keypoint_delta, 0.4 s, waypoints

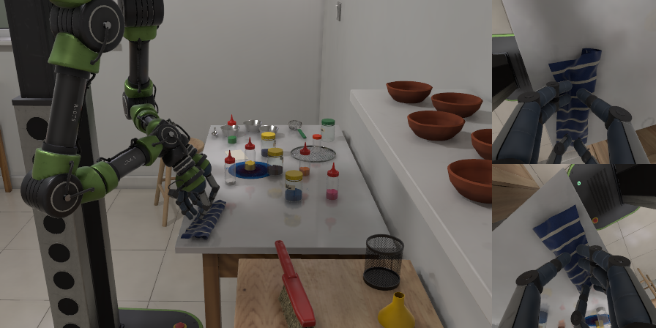R -150 676 1314, 7 98 17, -87 -2 49, 9, tips 0 -13 146, 12 12 147, -12 13 147. L -131 684 1411, 20 98 1, 95 -19 -24, 7, tips 0 13 146, 12 -12 147, -12 -11 147. Base. Camera 728, 0 37 93, 100 1 0

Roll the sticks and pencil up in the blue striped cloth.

R505502507508499491499502492t500500500i500501500m500500500 L505499500505500498496501500t500500500i500500500m500500500 B500500500
